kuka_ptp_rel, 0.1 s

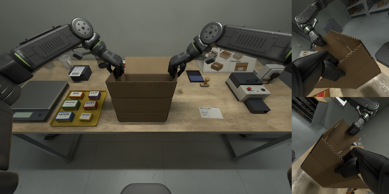R joints 110 43 -110 87 132 -58 -50, 548 -130 1144, 1 0 -100, 14 99 0, 0, tips 14 32 104, 18 42 105, 4 42 105, -10 42 101, -23 40 92. L joints 93 40 -83 79 122 -79 -60, 546 132 1147, 1 0 -100, 15 99 0, 0, tips 13 -32 104, 18 -42 105, 3 -43 104, -11 -44 102, -23 -43 92. Torso joints 807. Base. Head 0 49. Camera 134 0 1475, 66 0 -75, 0 -100 0

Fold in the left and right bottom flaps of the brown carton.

R: PTP_REL {A1 -1.20, A2 -0.20, A3 0.54, A4 -0.58, A5 0.03, A6 -0.40, A7 -3.02}
L: PTP_REL {A1 -0.07, A2 1.01, A3 -1.06, A4 1.93, A5 -1.25, A6 2.92, A7 2.03}
SET_torso({t1 2.5})
